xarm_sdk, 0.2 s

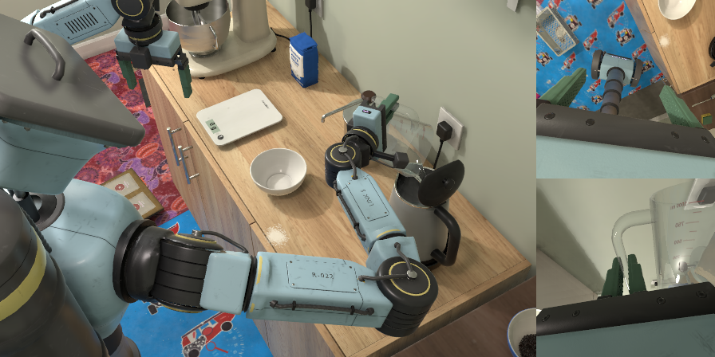R 571 -449 1194, 96 -28 -2, -5 -11 -99, 9. L 422 -8 1283, 0 0 -100, 0 -100 0, 110. Camera -395 -546 2056, 62 25 -75, 30 -95 -7
right.set_servo_cartesian([571.0, -449.2, 1194.4, -91.0, -6.7, -106.3])
right.set_gripper_position(72)
left.set_servo_cartesian([421.9, -7.6, 1283.4, 180.0, 0.0, 0.0])
left.set_gripper_position(850)

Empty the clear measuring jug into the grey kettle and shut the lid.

right.set_servo_cartesian([565.1, -462.3, 1200.2, -90.3, -2.1, -106.3])
right.set_gripper_position(1)
left.set_servo_cartesian([421.6, -7.4, 1283.5, 180.0, 0.0, 0.0])
